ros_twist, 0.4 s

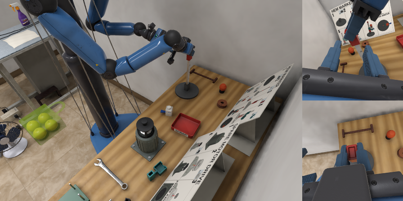R 495 205 283, 14 71 -69, 98 -20 -1, 19. L 402 208 298, 97 -7 -24, -20 -81 -55, 45. Base. Camera 760 -651 855, -37 58 -72, 88 46 -8

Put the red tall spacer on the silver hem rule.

right_twist: {linear: {x: 0.001, y: 0.000, z: -0.113}, angular: {x: 0.00, y: 0.00, z: 0.00}}
right_gripper: {position: 0.000}
left_twist: {linear: {x: 0.000, y: 0.000, z: 0.000}, angular: {x: 0.00, y: 0.00, z: 0.00}}
left_gripper: {position: 0.045}
cmd_vel: {linear: {x: 0.000, y: 0.000}, angular: {z: 0.000}}
